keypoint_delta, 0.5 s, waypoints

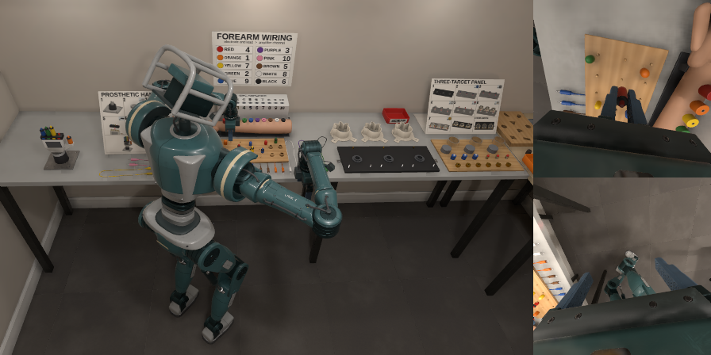R 213 1098 1043, 0 100 0, 15 0 -99, 110. L -100 1222 1496, 0 100 0, -4 0 100, 17. Base. Camera 2120, 4 71 71, 100 -6 0

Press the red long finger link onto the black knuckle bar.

R500500500 L319412493500500484499500517 B500500500
